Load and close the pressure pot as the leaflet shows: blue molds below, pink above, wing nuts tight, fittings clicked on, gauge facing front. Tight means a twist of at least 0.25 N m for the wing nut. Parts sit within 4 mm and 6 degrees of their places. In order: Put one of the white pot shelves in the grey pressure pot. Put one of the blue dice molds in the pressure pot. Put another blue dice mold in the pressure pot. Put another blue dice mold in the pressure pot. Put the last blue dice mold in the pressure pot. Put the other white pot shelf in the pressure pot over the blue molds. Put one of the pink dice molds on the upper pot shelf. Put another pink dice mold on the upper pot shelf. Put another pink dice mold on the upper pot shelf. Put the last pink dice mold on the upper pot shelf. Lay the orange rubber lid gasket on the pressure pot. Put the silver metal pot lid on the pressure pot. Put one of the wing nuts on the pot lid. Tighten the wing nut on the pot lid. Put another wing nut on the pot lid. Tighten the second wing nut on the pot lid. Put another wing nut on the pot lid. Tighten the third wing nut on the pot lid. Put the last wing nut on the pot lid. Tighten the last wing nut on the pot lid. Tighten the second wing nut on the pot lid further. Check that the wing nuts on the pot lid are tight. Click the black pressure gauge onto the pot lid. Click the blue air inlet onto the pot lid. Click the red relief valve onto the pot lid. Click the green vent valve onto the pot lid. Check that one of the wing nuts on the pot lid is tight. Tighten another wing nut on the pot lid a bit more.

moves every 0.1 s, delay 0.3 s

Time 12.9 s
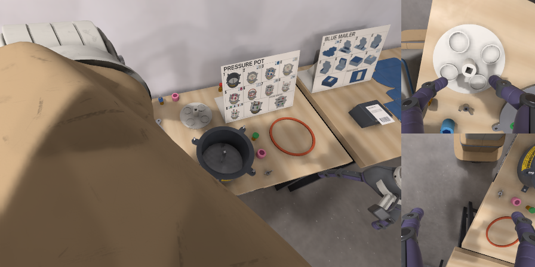C560 R596615270500600500443500582126t500426646i500574647e604527221 L423674285500600500440500580060t500538646i500462647e421577333 E555560

L501522499t500493499i500511498
L500523500t500499500i500501500
L501523501501500500500t500492499i500511498
L501518500t500502501i500497501
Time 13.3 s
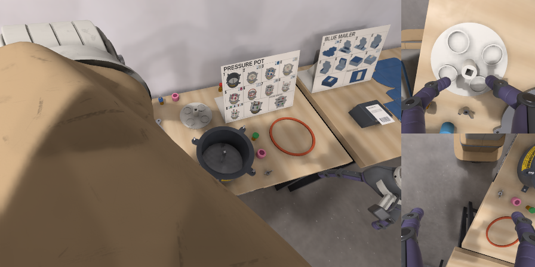C560 R596615270500600500443500582126t500426646i500574647e604527221 L424679285500600500440500580050t500533646i500467647e422579332 E555560

L500512499
L501505499
L500501499t500501500
hold
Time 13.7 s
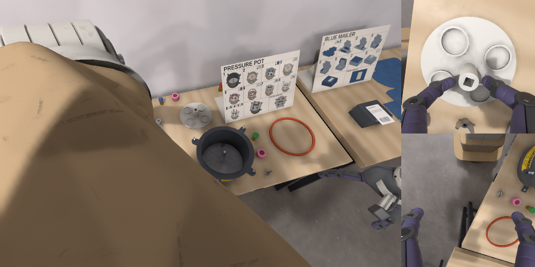C560 R596615270500600500443500582126t500426646i500574647e604527221 L424689286501600501440500580037t500528645i500474646e425584329 E555560

hold
Lt500495500i500505500
hold
Lt500495500i500505500
Lt500495500i500505500
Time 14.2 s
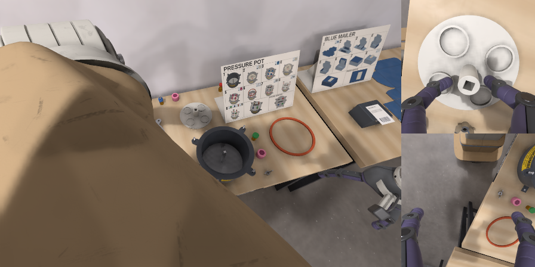C560 R596615270500600500443500582126t500426646i500574647e604527221 L424691286500600501440500580046t500531646i500469647e425585329 E555560

Lt500495500i500505500
Lt500495500i500505500
Lt500495500i500505500
Lt500499500i500505500
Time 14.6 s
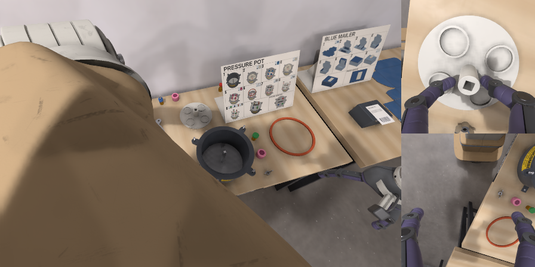C560 R596615270500600500443500582126t500426646i500574647e604527221 L424691286500600501440500580034t500525646i500475647e425585329 E555560

Lt500499499i500502499
Lt500494498i500508497
Lt500488496i500515494
Lt500485495i500519493
Li500519493
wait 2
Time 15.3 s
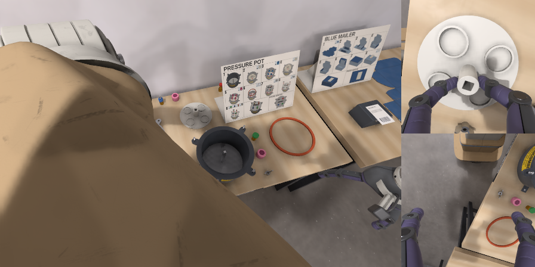C560 R596615270500600500443500582126t500426646i500574647e604527221 L424691286500600501440500580023t500520646i500480646e425585329 E555560

L500492499
L500486499
L499479499e498491509
L500474499
L500472500
L499472499
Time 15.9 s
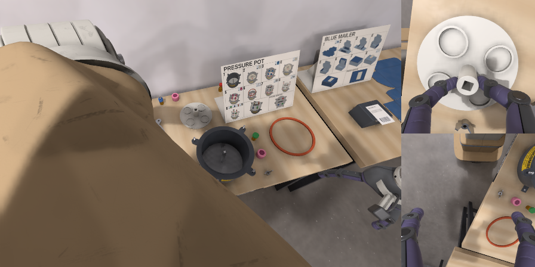C560 R596615270500600500443500582126t500426646i500574647e604527221 L424688286500600501440500580022t500519646i500480646e424583330 E555560

L499478498
L499484499
L499492499
L500497499
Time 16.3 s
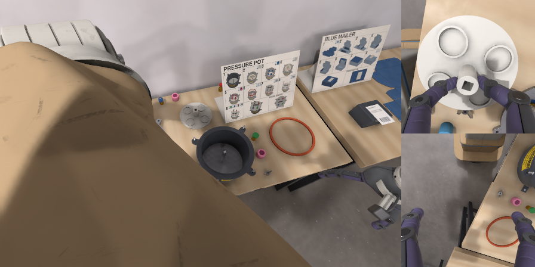C560 R596615270500600500443500582126t500426646i500574647e604527221 L424676286500600501440499580022t500519646i500480646e422577334 E555560

hold
hold
L503497502500502500500
L507494506500505500500
L512492512500508500500
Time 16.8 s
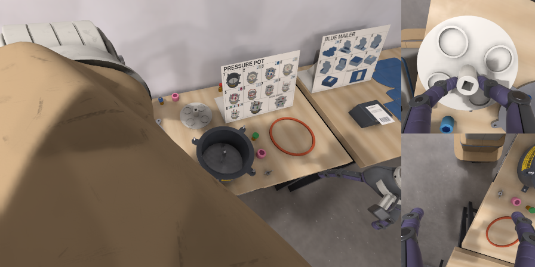C560 R596615270500600500443500582126t500426646i500574647e604527221 L424673286500600501440500580022t500519646i500480646e421577334 E555560

L515491517500510500500
L518489520500512500500
L521488523500514500500
L523487525500515499500
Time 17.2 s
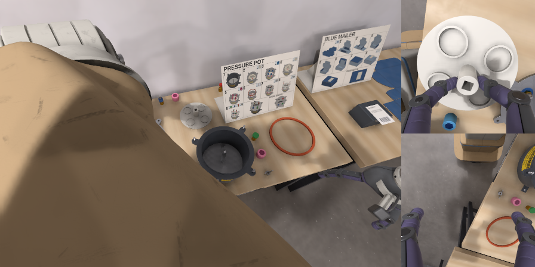C560 R596615270500600500443500582126t500426646i500574647e604527221 L428671290500600501447500585022t500519646i500480646e423573339 E555560

L522487525500515499500
L522486524500515500500
L523486523500514500500
L523485521500514500500
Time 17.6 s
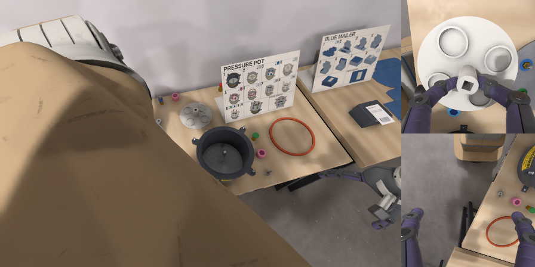C560 R596615270500600500443500582126t500426646i500574647e604527221 L436667300501600501464500593022t500519646i500480646e424565345 E555560

L522483520500515500500
L523483519500515500500
L523484517500515500500
L522484514500515500500
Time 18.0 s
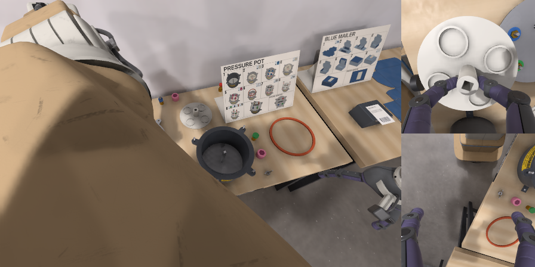C560 R596615270500600500443500582126t500426646i500574647e604527220 L447661311501600501488499599022t500519646i500480646e426551352 E555560

L521483513500515500500
L522483512500515501500
L522483512500515501500
L523483512500515501500
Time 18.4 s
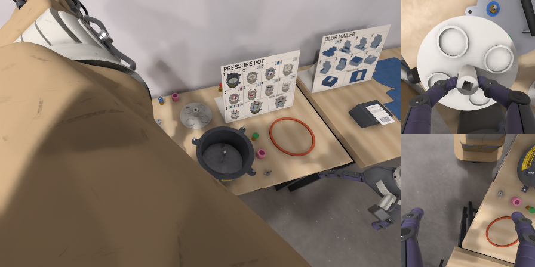C560 R596615270500600500443500582126t500426646i500574647e604527220 L456655318501600501508499600022t500519646i500480646e426547353 E555560

L525484511500515501500
L529486509500514501500
L534488506500514501500e535515513
L536492503501512501500e543516513
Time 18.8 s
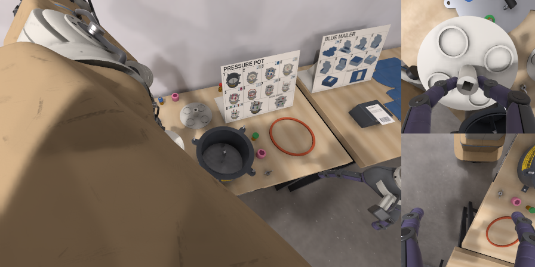C560 R596615270500600500443500582126t500426646i500574647e604527220 L466648324501600500530500595022t500519646i500480646e430547355 E555560

L539496500501511501500e547517511
L540498497500510500500e548513508
L539498497500509500500e548504507
L538499497501509500500e548498505
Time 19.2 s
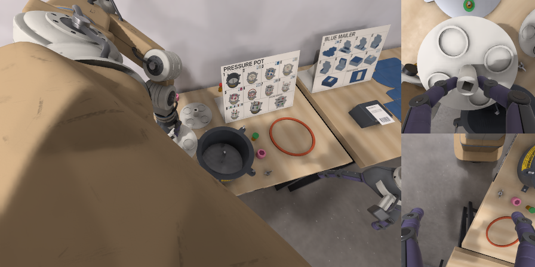C560 R596615270500600500443500582126t500426646i500574647e604527220 L480643328501600500548500588022t500519646i500480646e443552360 E555560

L538499496501510500500e547494502
L538499495500509500500e545491500
L539498496500509500500e544488498
L539498497500509500500e541489495
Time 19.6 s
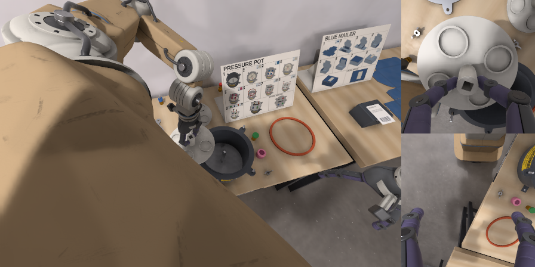C560 R596615270500600500443500582126t500426646i500574647e604526220 L497643328501600500560499580022t500519646i500480646e464555363 E555560

L539499497500509500500e536493492
L538502497500509500500
L533506496500508499500
L523513497500506499500
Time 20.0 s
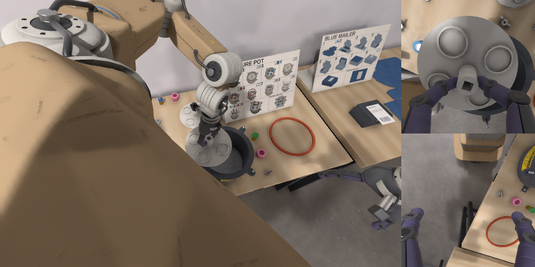C560 R596614270500600500443500582126t500426646i500574647e604526220 L514643327500600500571500571022t500519646i500480646e482551362 E555560

L512518498
L505517499501501499500
L500511498
L499504498
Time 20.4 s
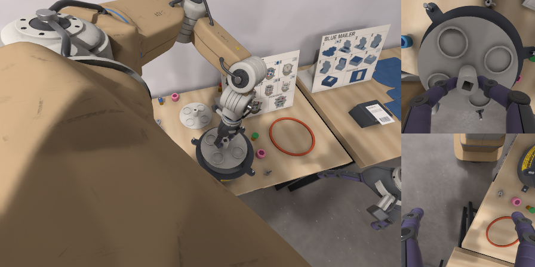C560 R595615270500600500443500582126t500426646i500574647e603527221 L528648326500600499579500561022t500519646i500480646e494554357 E555560

L499500499500500500500
hold
L500498498
L500499498
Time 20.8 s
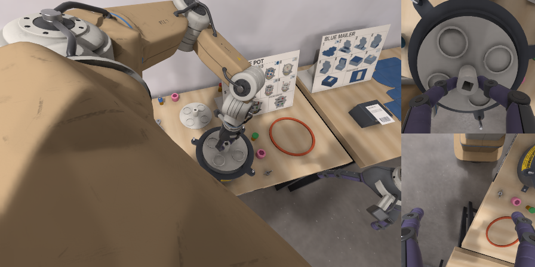C560 R595615270500600500443500582126t500426646i500574647e603527220 L529653326501600500579500561022t500519646i500480646e495556356 E555560

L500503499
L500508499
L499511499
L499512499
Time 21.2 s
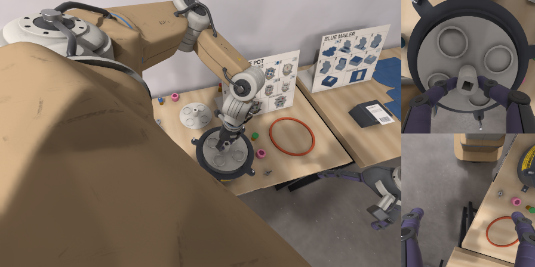C560 R595615270500600500443500582126t500426646i500574647e603527220 L529654326500600500579500561022t500519646i500480646e495557356 E555560

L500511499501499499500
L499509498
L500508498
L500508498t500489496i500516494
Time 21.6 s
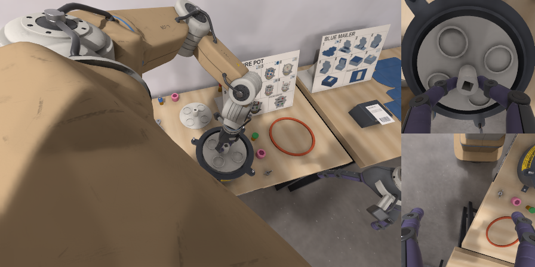C560 R595615270500600500443500582126t500426646i500574647e603527220 L529659326500600500579500561022t500519646i500480646e495560354 E555560

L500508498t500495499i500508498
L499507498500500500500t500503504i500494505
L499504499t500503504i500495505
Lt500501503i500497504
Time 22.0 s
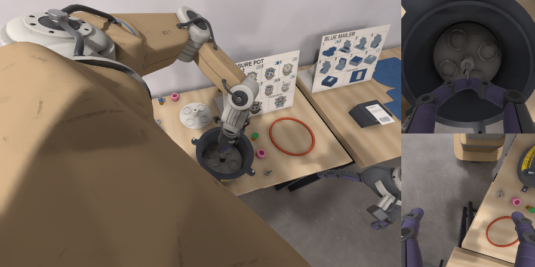C560 R595615270500600500443500582126t500426646i500574647e603527221 L530664326501600500579499562000t500508642i500495641e495563353 E555560

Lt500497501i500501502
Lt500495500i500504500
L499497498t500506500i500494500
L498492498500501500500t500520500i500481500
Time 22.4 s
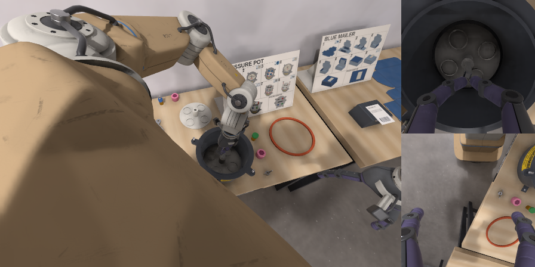C560 R595615270500600500443500582126t500426646i500574647e603527221 L529665326501600500579499562003t500511646i500491646e495564353 E555560

L497486498500503500500t500528500i500471500
L494479497500505500500t500522500
L491474496500507500500t500512499
L481474492499511501500
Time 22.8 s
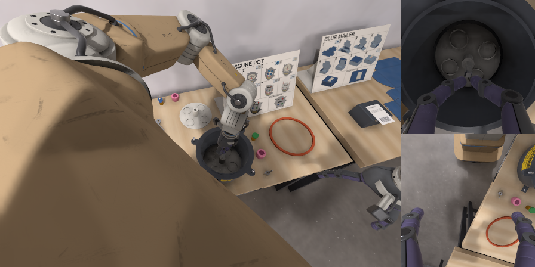C560 R595615270500600500443500582126t500426646i500574647e603527221 L529664326501600500579499561022t500521647i500482647e494562354 E555560

L471478486499514501500e491486508
L464487482500517501500
L460496479500518501500
L458501478500518501500
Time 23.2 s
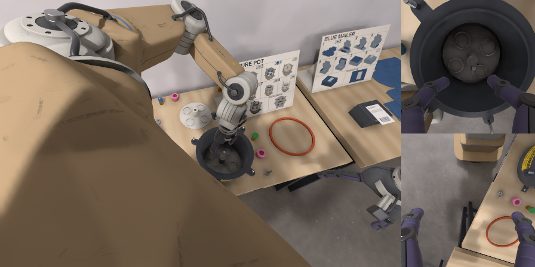C560 R595615270500600500443500582126t500426646i500574647e603527220 L523654324501600499587499550057t500537646i500463647e490556358 E555560

L458501479500518500500
L458500479500519500500
L459501480500518500500
L459505480500518501500
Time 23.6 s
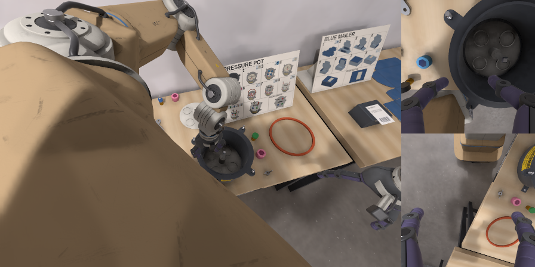C560 R596615270500600500443500582126t500426646i500574647e604527221 L506652315501600500597500525058t500538646i500463647e485559359 E555560

L459510480500519501500e484520496
L465521482500518500500e472521496
L474531486500516500500e461520496
L482538491500513500500e462517494
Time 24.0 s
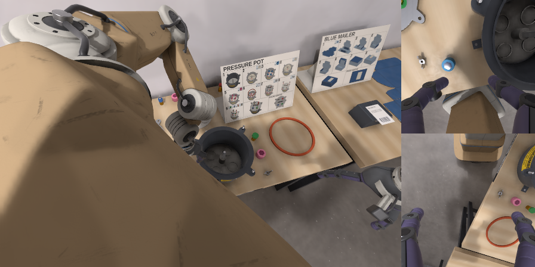C560 R596615270500600500443500582126t500426646i500574647e604527221 L488654307500600499600500497058t500538646i500463647e479567357 E555560

L490541496500510499500e469516493
L495539498500508499500e478515491
L498535498499505499500
L500531497
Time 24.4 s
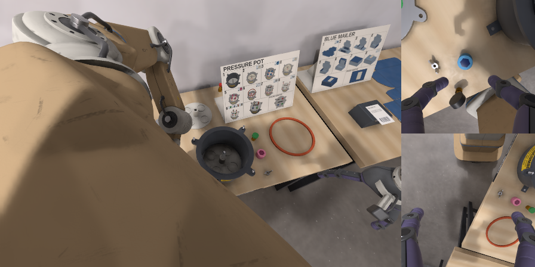C560 R596615270500600500443500582126t500426646i500574647e604527221 L478669303499600500597501475058t500538646i500463647e466576354 E555560

L501527498
L501525498500500499500
L501522498
L500517499
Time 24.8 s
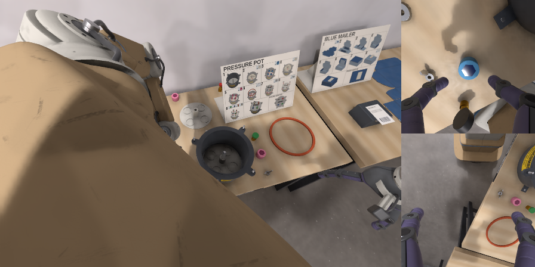C560 R596615270500600500443500582126t500426646i500574647e604527221 L476684302499600499595501469058t500538646i500463647e464582349 E555560

L500512499
L500505499
hold
L500499499
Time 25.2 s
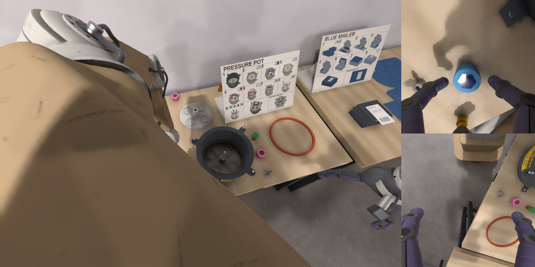C560 R596615270500600500443500582126t500426646i500574647e604527221 L476694302500600499595500469058t500538646i500463647e465586346 E555560

L500499499
hold
hold
Lt500495500i500505500
hold
